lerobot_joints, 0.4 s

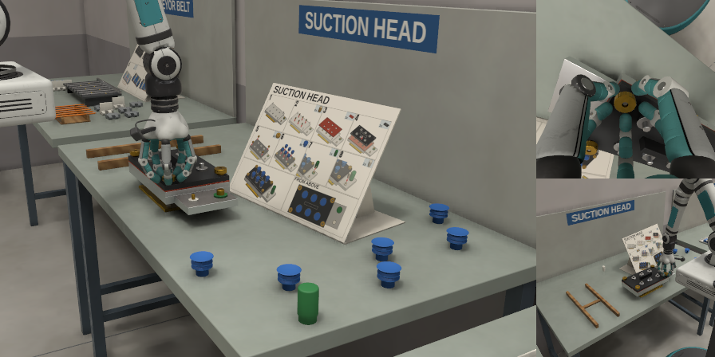R joints 7 31 135 2 14 -73, 412 -42 99, 1 1 -100, 44 90 1, 39, tips 0 -27 146, 26 -9 147, 16 22 147, -16 23 147, -26 -8 146. Torso joints 783. Base. Camera -116 -1279 526, 51 80 -31, 84 -54 0
{"j1.pos": 7.3, "j2.pos": 31.0, "j3.pos": 134.9, "j4.pos": 1.9, "j5.pos": 13.7, "j6.pos": -73.0, "grip.pos": 24, "thumb_x.pos": 0.0, "thumb_y.pos": -26.7, "thumb_z.pos": 146.3, "index_x.pos": 25.6, "index_y.pos": -8.7, "index_z.pos": 147.0, "middle_x.pos": 16.3, "middle_y.pos": 21.6, "middle_z.pos": 146.7, "ring_x.pos": -16.4, "ring_y.pos": 22.8, "ring_z.pos": 146.7, "little_x.pos": -25.7, "little_y.pos": -8.3, "little_z.pos": 146.3, "t1.pos": 783.3, "forward.pos": 0.0, "left.pos": 0.0, "turn_left.pos": 0.0}

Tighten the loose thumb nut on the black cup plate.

{"j1.pos": 7.3, "j2.pos": 30.8, "j3.pos": 134.9, "j4.pos": 1.8, "j5.pos": 13.7, "j6.pos": -120.5, "grip.pos": 24, "thumb_x.pos": 0.0, "thumb_y.pos": -26.6, "thumb_z.pos": 146.2, "index_x.pos": 25.4, "index_y.pos": -8.2, "index_z.pos": 146.9, "middle_x.pos": 16.3, "middle_y.pos": 22.0, "middle_z.pos": 146.7, "ring_x.pos": -16.3, "ring_y.pos": 22.4, "ring_z.pos": 146.6, "little_x.pos": -26.0, "little_y.pos": -8.9, "little_z.pos": 146.5, "t1.pos": 783.3, "forward.pos": 0.0, "left.pos": 0.1, "turn_left.pos": 0.0}
